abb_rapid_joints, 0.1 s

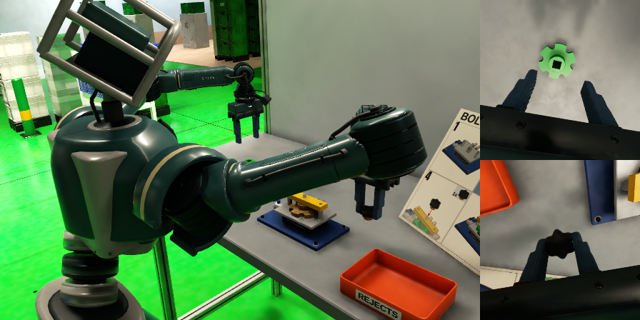R joints -53 127 51 103 -70 78 -140, 454 -291 86, 0 0 -100, 0 100 0, 33. L joints 107 36 -104 71 -76 91 -59, 562 245 112, 0 0 -100, -100 5 0, 62. Torso joints 305. Base. Camera -275 -760 555, 58 73 -37, 76 -64 -6
T_ROB_R: MoveAbsJ [-53.0,127.3,50.8,102.5,-70.4,78.1,-139.7], vmax, fine, tool0;
T_ROB_R: g_MoveTo 33.5;
T_ROB_L: MoveAbsJ [106.7,36.1,-103.7,71.3,-76.0,90.8,-59.4], vmax, fine, tool0;
T_ROB_L: g_MoveTo 62.0;
Set_torso [305.1];
Set_base [0.0,0.0,0.0];

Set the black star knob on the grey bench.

T_ROB_R: MoveAbsJ [-52.7,128.7,45.7,102.8,-70.3,72.9,-140.2], vmax, fine, tool0;
T_ROB_R: g_MoveTo 0.5;
Set_base [0.0,-0.1,0.0];
